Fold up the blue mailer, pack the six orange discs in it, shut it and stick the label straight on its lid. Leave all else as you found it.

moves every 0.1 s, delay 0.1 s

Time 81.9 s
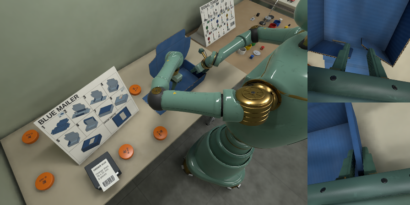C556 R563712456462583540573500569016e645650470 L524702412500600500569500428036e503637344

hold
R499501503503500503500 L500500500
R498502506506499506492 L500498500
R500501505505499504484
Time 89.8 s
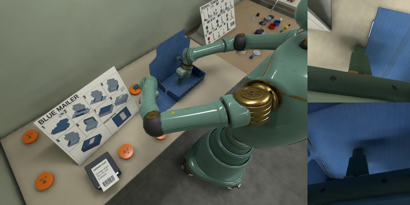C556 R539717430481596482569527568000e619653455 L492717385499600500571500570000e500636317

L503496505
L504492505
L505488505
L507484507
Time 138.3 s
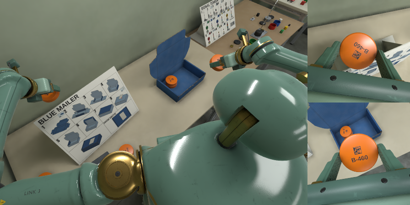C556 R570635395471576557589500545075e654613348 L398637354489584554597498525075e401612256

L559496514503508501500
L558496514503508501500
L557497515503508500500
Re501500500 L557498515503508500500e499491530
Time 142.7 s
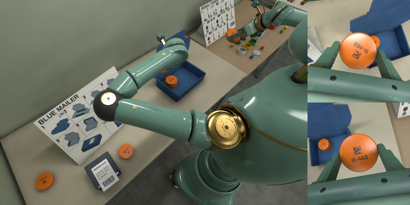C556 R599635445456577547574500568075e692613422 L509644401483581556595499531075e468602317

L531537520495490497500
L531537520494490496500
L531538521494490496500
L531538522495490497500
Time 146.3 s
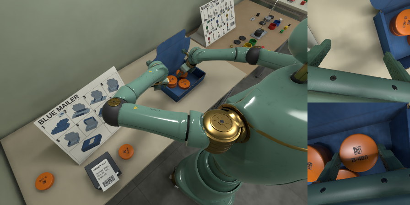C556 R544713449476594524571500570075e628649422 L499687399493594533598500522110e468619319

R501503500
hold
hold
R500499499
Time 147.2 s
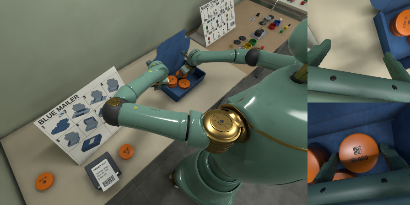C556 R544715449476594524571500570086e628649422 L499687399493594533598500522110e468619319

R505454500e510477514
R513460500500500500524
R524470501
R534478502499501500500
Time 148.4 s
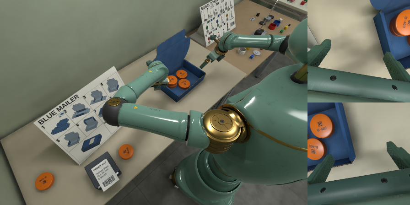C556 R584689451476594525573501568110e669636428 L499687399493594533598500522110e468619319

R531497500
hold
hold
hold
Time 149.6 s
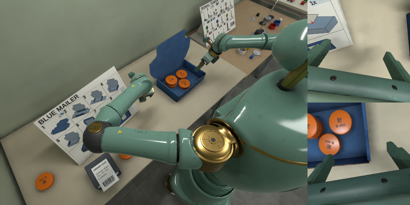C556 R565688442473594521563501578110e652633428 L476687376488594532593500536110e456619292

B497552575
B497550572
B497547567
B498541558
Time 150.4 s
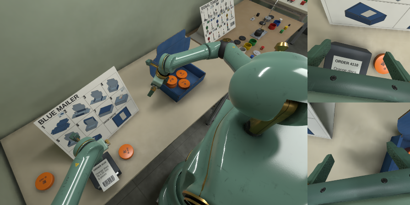C556 R494687397467594511532500595110e581633416 L434687305478594526575500566110e445619220

R502500502
R501500501500500500500
hold
hold
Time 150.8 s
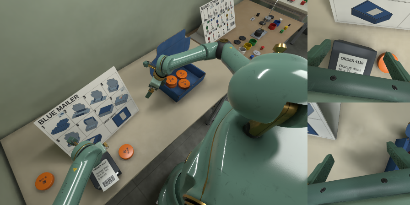C556 R493688396467594510531501595110e579633415 L433687303477594525574500567110e445619218

hold
hold
R493503479500493500500 L478504491500494500500
R486506457500486500500 L456508483500488500500
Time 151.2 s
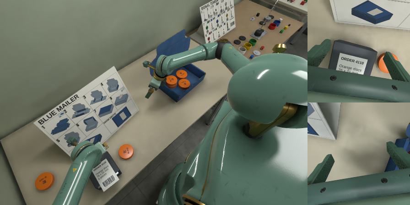C556 R493687396467594510531500595110e579633415 L433687303477594525574500567110e445619218

R483509447500483500500 L447510478500486500500
R484509448500483500500 L449510479500486500500
R485509449500483500500 L450509479500486500500
R484507450500484500500 L451509479500486501500
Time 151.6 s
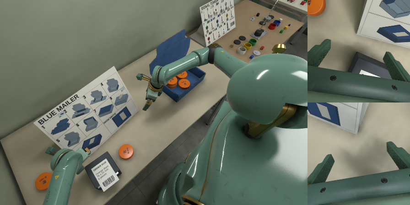C556 R486691376466594503509500600110e568638411 L413691295473594520561500579110e446621216

R483508450500483500500 L450511478500485501500
R484509450500483501500 L450511477500485501500
R485508450499483501500 L450511477500486501500
R486507450499483500500 L454510479500487501500e497505518
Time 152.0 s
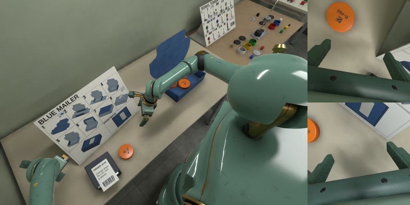C556 R479695355466594495484500599110e554643404 L392696286470594514543500590110e445624219

R485508450500483500500 L471506487500491501500
R484508450500484501500 L489501496
R485508450500484501500 L499499500
R487507454500484500500
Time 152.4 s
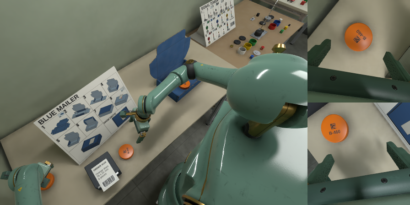C556 R473698334469594486461500592110e541648393 L379699280468594510531500595110e444625224

R493504471499490500500
R498501490
hold
hold
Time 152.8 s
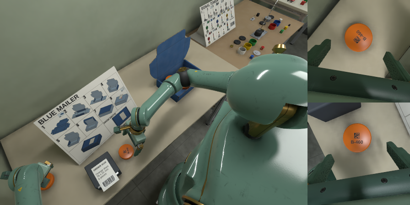C556 R469701321471594481447501585110e534649385 L379699280467594510531501595110e444625224

hold
hold
L500500499
hold
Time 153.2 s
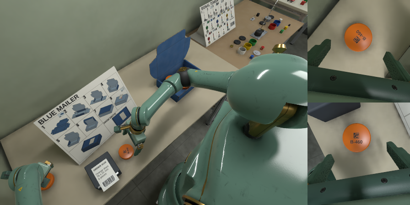C556 R469700321471594481448501585110e534649385 L379699280467594510531501595110e444625224

L500499499
hold
hold
hold
R491516492500500500486 L493517502500500500486
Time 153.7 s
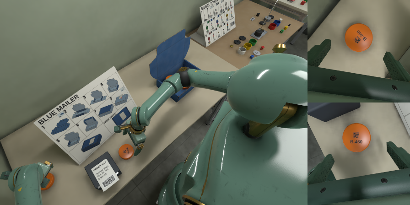C556 R469700321471594481448501585110e535649385 L379699280467594510531501595110e444625224

R483532485 L485534504
R482538486501499500500 L485541504
R487532491501499501465 L490533503500500500464
R495519495500500501500 L496519502
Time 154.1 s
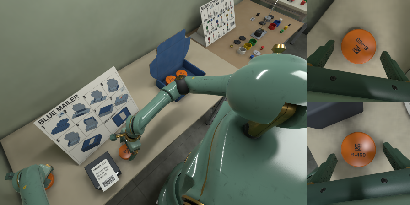C556 R463713317472594482447500585081e532654377 L374712282468594510531500595081e445632233

L500510500
R500509499 L500510500
R500508499 L500509500
R500505499 L500506500
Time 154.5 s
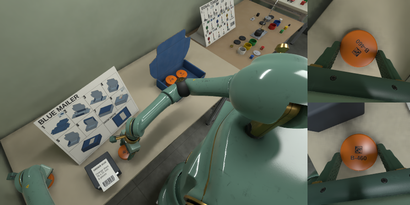C556 R462714316470594482447500585075e532656375 L373713282467594510531500595075e445635237

R500500500 L501501501
R502485505500502499500 L505487503500501499500
R504469514500504499500 L511472505500503499500
R510465527500508500500 L521465509500506500500
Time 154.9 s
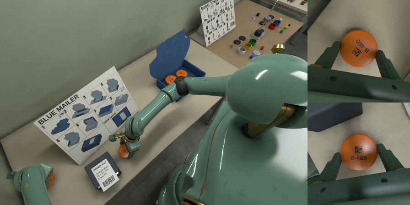C556 R462710317470594482449500586075e532655376 L374710283468594511532500595075e445634235

R515474538500512500500 L532470513500508500500e499478475
R518483547500515500500 L540479515500510500500e500482476
R519487551500516500500 L545484515500511499500e502487478
R520488553500517500500 L548486516500512499500e502491483
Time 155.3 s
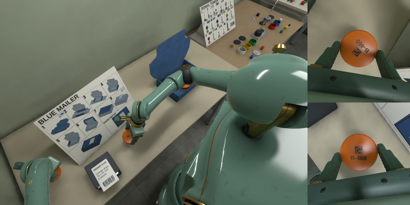C556 R470700337467594489468500595075e541649392 L390698289469594515545501589075e445624223

R520488553500517500500 L548485517500512500500e502491487
R519489554500517500500 L547486517500512500500
R519489555500517500500 L547485518500512499500
R520488555500517499500 L547485517500512499500
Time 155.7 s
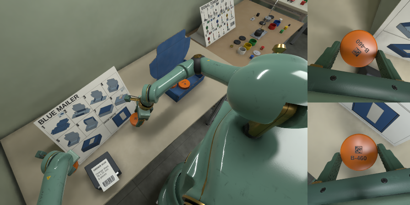C556 R478696360465594497492500600075e555644404 L410693296472594520560501580075e445621218

R521487553500517499500 L547485517500512499500
R521487553501517500500 L547485517500513500500
R520487553501517500500 L544486516500512500500
R520487552500516500500 L527491510
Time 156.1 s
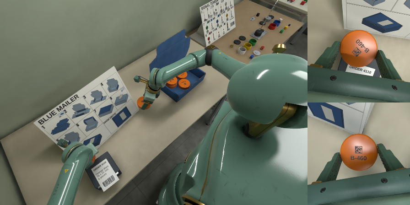C556 R485691380466594505514500599075e566639410 L427687303476594524572501569075e445620218

R518488549500515500500 L510496504501502499500
R511492531500510500500 L502499500501501499500
hold
R501499500
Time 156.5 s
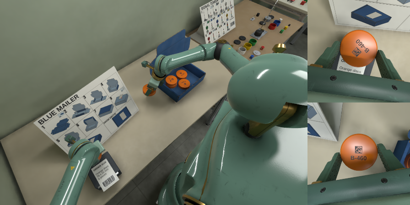C556 R491687396467594510531501595075e578634414 L432686304478594525575500566075e445619219

R500499499501500500500
R501499500
hold
hold
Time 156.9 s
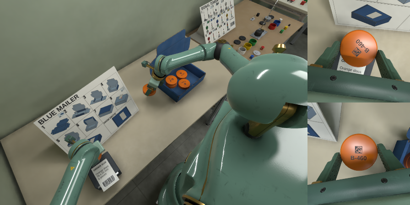C556 R491687396467594511531500595075e578634414 L432686304478594525575500566075e445619219

B499495500
B496486500
B493476500
B491466500
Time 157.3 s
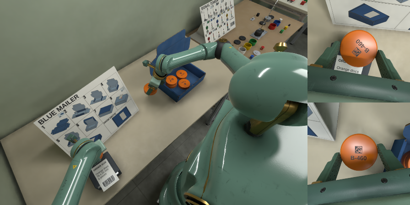C556 R494687398468594511531500595075e580634416 L434686307478594526575499566075e447619221

B490459500
L501499501 B489455500
B488453500
B488453500
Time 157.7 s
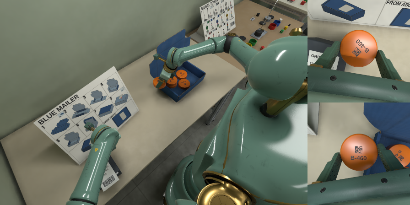C556 R507687411467594511531500595075e592634427 L448686319478594526575500566075e459619232

B488457500
B490462500
B492469500
B494478500
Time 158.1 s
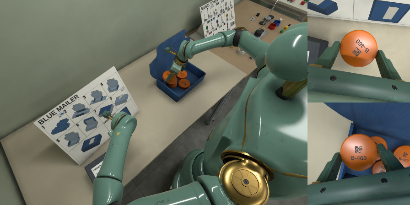C556 R521687423467594511531500595075e606634440 L462686331477594525575500566075e473619245

B497488500
R499499498 B499493497
B499487491
B498476483
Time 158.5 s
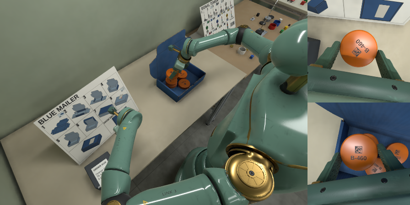C556 R526687428468594512532500595075e613634446 L466686337478594526576499565075e479619252

B496465475
L503498503499500501500 B495458470
B495452466
L500499499 B495450464
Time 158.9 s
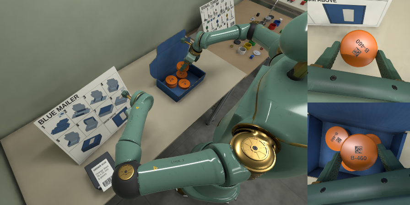C556 R545687445468594513539500592075e629634454 L478686358479594527580500560075e483619269

B494450465
B494453467
B496460472
B497470478
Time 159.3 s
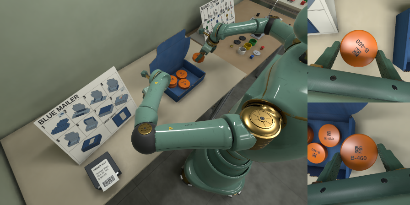C556 R575687467470594517549500587075e663634468 L499686388482594529586501551075e495619302

B498480486
hold
hold
hold
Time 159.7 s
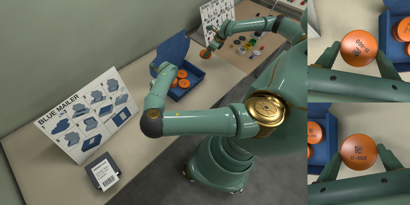C556 R582687471470594517551500586075e670634470 L504686395483594529587501549075e498619309

hold
hold
L520501514500497500500
L537504527500494500500
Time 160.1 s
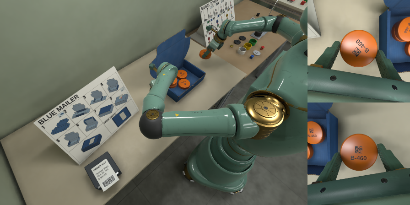C556 R582687471470594518551500586075e670634470 L504686395483594529587500549075e498619308

L545506534500493500500
L545505534500493500500
L544504533500492500500
L543504533501492500500
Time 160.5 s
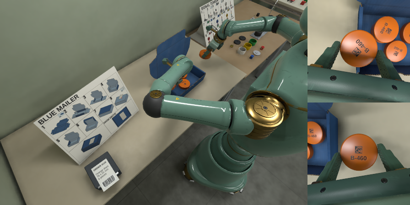C556 R581687471470594518551500586075e670634470 L525689411480594526580501560075e502621334

L543505534501493500500
L541507533500493500500
L536512528500494500500
L531521523501495500500
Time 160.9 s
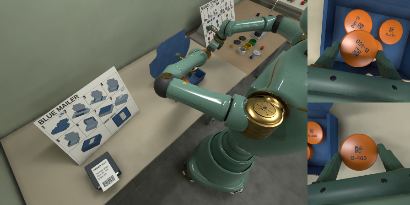C556 R581687471470594518551500586075e670634470 L540692423477594524574501567075e509623350

L519533514501497500500
L509541506
L502533501501500500500
L500521498501500500514e504510500
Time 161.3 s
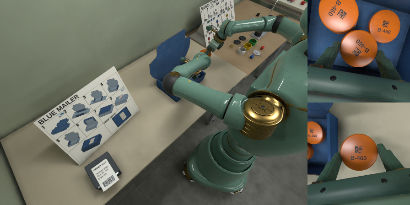C556 R581687471470594517551500586075e670634470 L547706429476594523571501570075e518632360

L500510497500500500511e501503500
hold
hold
R497499497 L499495499
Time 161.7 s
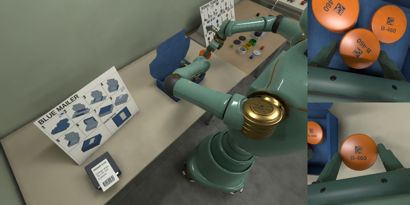C556 R581688471470594517551500586075e670634470 L547710429476594524571501570086e519635360

R482501487500504500500 L498478498
R465504478500508500500 L495461496500501500524
R456506473500509500500 L487460489500502500500
R454508472500509500500 L478468481500504500500
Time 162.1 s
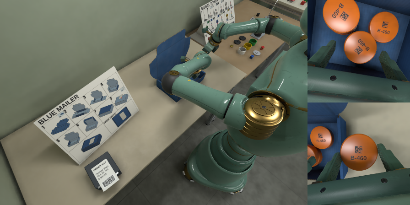C556 R569689464472594520558500581075e655637469 L544697427476594525572500569110e515627357

R454507474501509501500 L468480472499506500500
R454507475501509501500 L461488466499507500500
R460513477500508501500 L458491464500507500500
R468522481500506501500 L458491464500508500500
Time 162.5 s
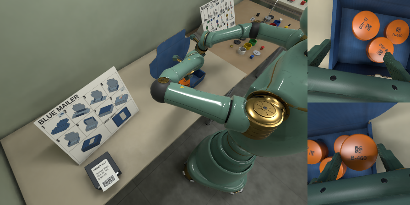C556 R552693454475594523568500574075e638640465 L532691416478594527578500563110e506623345

R481534488500504501500 L458491464499508500500
R491541493 L457491465499507500500
R497533497 L456492465500507500500
R499520499500500500514 L459493467500507500500
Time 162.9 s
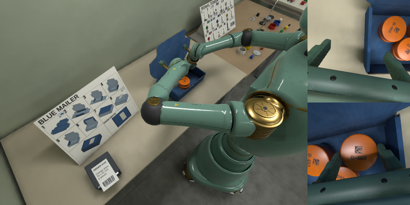C556 R545707450476594524571500570075e627647457 L513687401481594529585500553110e499621321

R501510499500500500511 L474495478
R501509500
hold
R502496501
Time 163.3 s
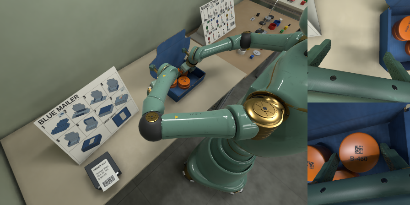C556 R544711450475594525571500570086e627649455 L504686393483594530587500549110e498620307

R501479501
R502463503 L500500499500501500500
R510461506500498500500
R519468510500497500524
